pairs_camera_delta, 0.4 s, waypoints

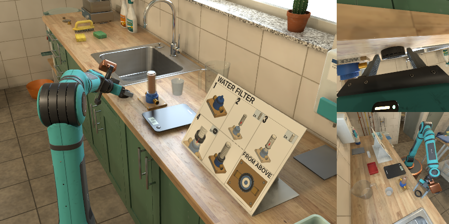R -213 -95 1668, 50 17 85, -79 -31 53, 74. Base. Camera 771, 0 -87 -50

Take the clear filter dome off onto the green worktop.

position x=-5 y=-21 z=-22
